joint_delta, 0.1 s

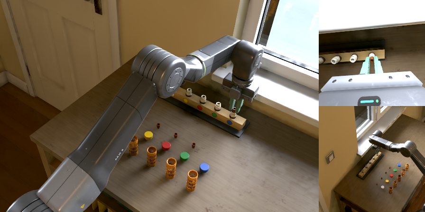R joints 4 69 31 0 80 -5, 784 -121 83, 0 0 -100, 1 -100 0, 12. Torso joints 455. Base. Camera -86 -402 940, 59 40 -70, 59 -81 3

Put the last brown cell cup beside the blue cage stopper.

R500498499500504500497
